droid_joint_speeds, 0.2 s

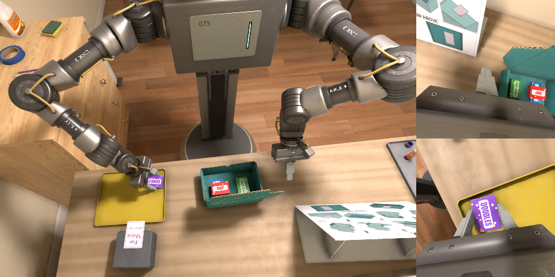R joints 86 54 -121 109 -42 -4 -122, 445 -308 860, 5 31 -95, 99 -16 0, 51. L joints 102 19 -124 126 -69 -41 17, 517 180 981, 57 1 -82, 3 -100 0, 0. Torso joints 807. Base. Camera 793 -97 1775, -49 2 -87, 9 100 -3

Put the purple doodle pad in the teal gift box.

[0.16, 0.08, 0.03, 0.15, -0.15, 0.03, 0.10, 0.63, 0.00, 0.00, 0.00, 0.01, 0.00, -0.01, 0.01, 1.00, 0.001, 0.000, 0.000, 0.00]
